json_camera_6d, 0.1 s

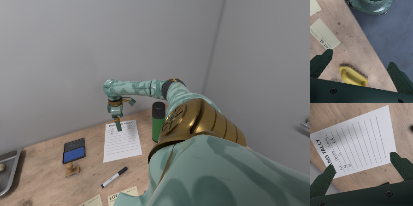R -190 99 752, 1 81 59, 15 58 -80, 110. L -299 364 307, 0 81 58, -31 56 -77, 110. Camera 686, 0 -81 -58
{"right": {"position": [-0.190, 0.099, 0.752], "rotation": [0.989, -0.095, 0.112, 0.146, 0.580, -0.801], "gripper": 0.110}, "left": {"position": [-0.299, 0.364, 0.307], "rotation": [0.951, 0.180, -0.250, -0.308, 0.556, -0.772], "gripper": 0.110}}

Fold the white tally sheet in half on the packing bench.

{"right": {"position": [-0.190, 0.086, 0.771], "rotation": [0.973, -0.147, 0.180, 0.232, 0.577, -0.783], "gripper": 0.110}, "left": {"position": [-0.299, 0.364, 0.307], "rotation": [0.951, 0.181, -0.251, -0.309, 0.555, -0.772], "gripper": 0.110}}
